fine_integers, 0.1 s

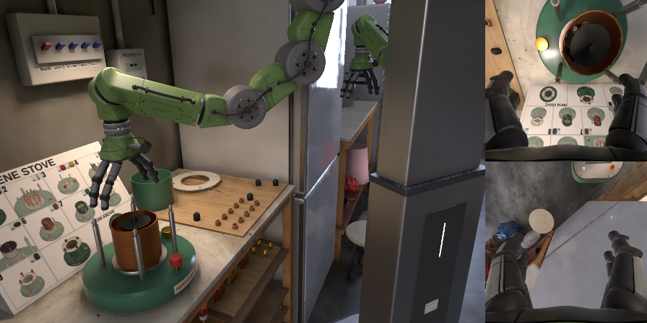R 467 -295 318, 0 0 -100, 0 100 0, 126, tips 18 -74 147, 18 74 147, -18 74 147, -18 -74 147. L 186 674 199, 0 0 -100, -62 78 0, 126, tips 18 86 139, 18 -86 139, -18 -86 139, -18 86 139. Base. Camera -660 726 542, 87 -37 -33, -41 -91 -4
46696,-29461,31827,6,-31386,19,12610,1842,-7384,14667,1842,7365,14673,-1842,7365,14673,-1842,-7365,14673,18613,67353,19934,10354,-29640,-7,12610,1836,8599,13885,1842,-8629,13935,-1842,-8599,13910,-1842,8580,13911,0,0,0

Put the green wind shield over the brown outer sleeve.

46425,-29444,31931,1,-31404,19,12610,1842,-7381,14669,1842,7362,14675,-1842,7362,14675,-1842,-7362,14675,19787,66520,19949,10361,-29663,7,12610,1836,8608,13880,1842,-8549,13864,-1842,-8632,13892,-1842,8614,13893,-55,6,1
